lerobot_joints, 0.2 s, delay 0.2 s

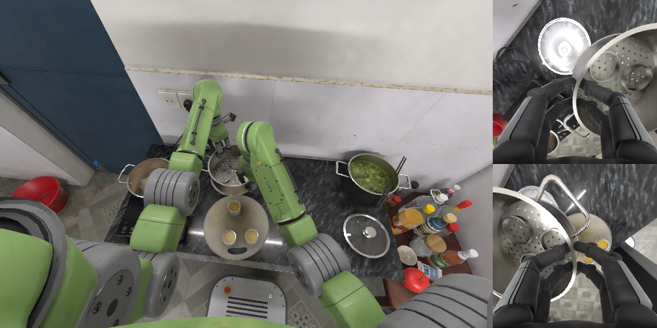R joints -33 -13 72 55 125 142 -69, 450 36 1036, 6 5 -100, -69 -72 -7, 0, tips 18 -9 145, 18 5 146, -18 6 145, -18 -7 146. L joints -1 10 70 22 54 -134 98, 574 167 1032, -7 -7 -100, -69 -72 10, 0, tips 18 9 146, 18 -6 146, -18 -6 146, -18 9 145. Torso joints 829. Base. Camera 106 4 1663, 55 7 -83, 12 -99 0
{"right_j1.pos": -32.7, "right_j2.pos": -13.2, "right_j3.pos": 72.3, "right_j4.pos": 55.0, "right_j5.pos": 125.1, "right_j6.pos": 141.8, "right_j7.pos": -69.1, "right_grip.pos": 0, "right_thumb_x.pos": 18.3, "right_thumb_y.pos": -9.1, "right_thumb_z.pos": 145.3, "right_index_x.pos": 18.4, "right_index_y.pos": 5.3, "right_index_z.pos": 145.6, "right_middle_x.pos": -18.4, "right_middle_y.pos": 6.4, "right_middle_z.pos": 145.3, "right_ring_x.pos": -18.4, "right_ring_y.pos": -7.5, "right_ring_z.pos": 146.2, "left_j1.pos": -1.1, "left_j2.pos": 10.3, "left_j3.pos": 69.7, "left_j4.pos": 22.0, "left_j5.pos": 53.8, "left_j6.pos": -133.8, "left_j7.pos": 98.0, "left_grip.pos": 0, "left_thumb_x.pos": 18.4, "left_thumb_y.pos": 8.8, "left_thumb_z.pos": 145.8, "left_index_x.pos": 18.4, "left_index_y.pos": -5.9, "left_index_z.pos": 145.9, "left_middle_x.pos": -18.4, "left_middle_y.pos": -5.8, "left_middle_z.pos": 145.6, "left_ring_x.pos": -18.4, "left_ring_y.pos": 8.6, "left_ring_z.pos": 145.4, "t1.pos": 828.7, "forward.pos": 0.0, "left.pos": 0.0, "turn_left.pos": 0.0}

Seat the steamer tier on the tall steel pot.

{"right_j1.pos": -33.0, "right_j2.pos": -13.1, "right_j3.pos": 72.3, "right_j4.pos": 55.0, "right_j5.pos": 124.9, "right_j6.pos": 141.8, "right_j7.pos": -68.8, "right_grip.pos": 0, "right_thumb_x.pos": 19.0, "right_thumb_y.pos": 18.5, "right_thumb_z.pos": 127.6, "right_index_x.pos": 18.4, "right_index_y.pos": -33.6, "right_index_z.pos": 114.9, "right_middle_x.pos": -18.4, "right_middle_y.pos": -32.5, "right_middle_z.pos": 116.4, "right_ring_x.pos": -18.4, "right_ring_y.pos": 34.2, "right_ring_z.pos": 114.3, "left_j1.pos": -0.9, "left_j2.pos": 10.2, "left_j3.pos": 70.0, "left_j4.pos": 21.9, "left_j5.pos": 54.1, "left_j6.pos": -134.0, "left_j7.pos": 98.0, "left_grip.pos": 0, "left_thumb_x.pos": 19.7, "left_thumb_y.pos": -21.2, "left_thumb_z.pos": 125.9, "left_index_x.pos": 17.4, "left_index_y.pos": 33.1, "left_index_z.pos": 116.9, "left_middle_x.pos": -19.4, "left_middle_y.pos": 32.2, "left_middle_z.pos": 117.6, "left_ring_x.pos": -19.4, "left_ring_y.pos": -32.4, "left_ring_z.pos": 114.5, "t1.pos": 828.8, "forward.pos": -5.3, "left.pos": 57.7, "turn_left.pos": 0.1}
